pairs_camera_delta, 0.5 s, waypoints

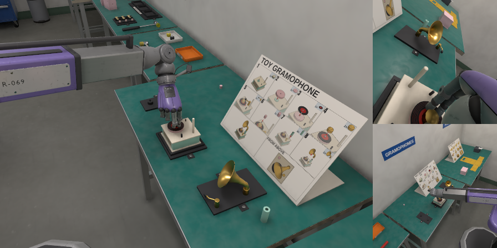R -37 -7 991, 1 78 63, 21 61 -76, 16, tips 15 31 121, 23 62 122, 6 63 122, -8 28 64, -17 31 56. Base. Camera 692, -1 -79 -62

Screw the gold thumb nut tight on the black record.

position x=+0 y=-1 z=-1 rotation rx=-0.3 ry=+32.3 rz=+26.7 grip=-15 thumb thumb_x=+3 thumb_y=+21 thumb_z=-8 index index_x=-2 index_y=-9 index_z=-3 middle middle_x=+0 middle_y=-10 middle_z=-4 ring ring_x=+0 ring_y=+0 ring_z=-1 little little_x=+1 little_y=+0 little_z=+2 | base forward=+0 left=+0 turn_left=+0.0
